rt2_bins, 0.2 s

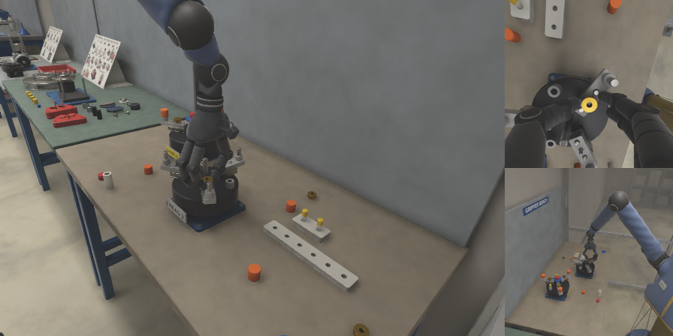R 470 -652 138, -5 3 -100, -92 39 6, 38, tips 0 -26 176, 15 25 178, -15 43 180. Base. Camera -134 -969 540, 83 27 -48, 34 -94 5

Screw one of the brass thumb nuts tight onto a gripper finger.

0 128 129 128 128 128 128 205 128 128 128 128 128 128 128 120 128 128 128 128
